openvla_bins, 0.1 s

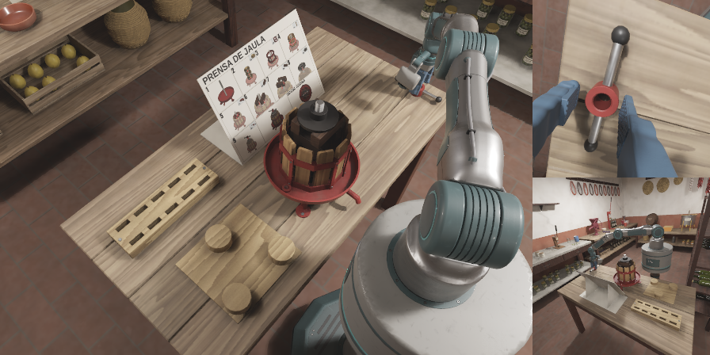R 511 -302 1393, 0 56 83, -66 62 -42, 54. Base. Camera 1029, -1 -55 -83

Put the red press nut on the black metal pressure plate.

128 129 131 128 128 128 154 128 128 128
